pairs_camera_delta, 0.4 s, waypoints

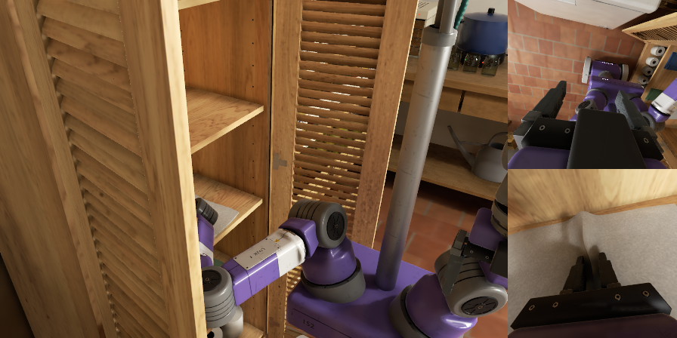R -294 174 1283, -69 24 69, 56 -43 71, 26. L 319 176 573, 0 86 51, -83 -29 48, 94. Camera 1610, 0 -86 -51

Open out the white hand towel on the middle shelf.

R: position x=+0 y=+3 z=+2 rotation rx=-0.3 ry=+0.0 rz=-0.6 grip=-17 | L: position x=-1 y=-1 z=+0
